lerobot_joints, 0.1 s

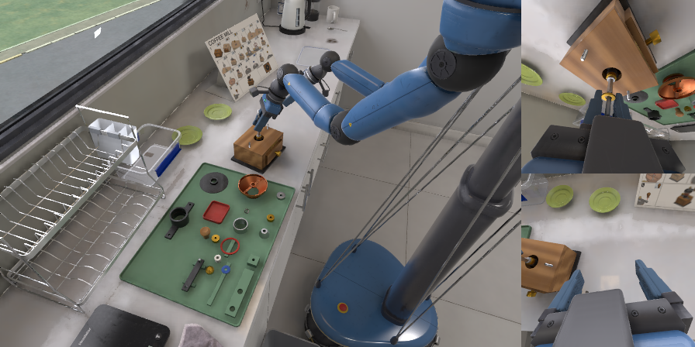R joints 6 8 95 19 -67 -29, 621 -206 1002, 61 24 -75, 36 -93 0, 94. L joints -29 30 67 -26 -88 -110, 622 22 994, 34 30 -89, -66 75 0, 23. Torso joints 822. Base. Camera 91 845 1737, 37 -59 -71, -84 -54 1
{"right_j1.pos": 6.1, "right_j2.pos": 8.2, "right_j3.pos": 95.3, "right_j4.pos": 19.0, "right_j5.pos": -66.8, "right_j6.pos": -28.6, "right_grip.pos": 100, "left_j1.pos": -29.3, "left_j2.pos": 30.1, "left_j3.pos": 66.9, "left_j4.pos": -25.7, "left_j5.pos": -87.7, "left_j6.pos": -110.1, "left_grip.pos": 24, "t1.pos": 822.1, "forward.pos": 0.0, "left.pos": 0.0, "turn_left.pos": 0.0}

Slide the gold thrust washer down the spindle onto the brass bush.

{"right_j1.pos": 6.0, "right_j2.pos": 8.2, "right_j3.pos": 95.3, "right_j4.pos": 19.0, "right_j5.pos": -66.8, "right_j6.pos": -28.6, "right_grip.pos": 100, "left_j1.pos": -29.5, "left_j2.pos": 29.8, "left_j3.pos": 66.9, "left_j4.pos": -25.7, "left_j5.pos": -87.5, "left_j6.pos": -109.8, "left_grip.pos": 0, "t1.pos": 822.1, "forward.pos": 0.0, "left.pos": 0.0, "turn_left.pos": 0.0}
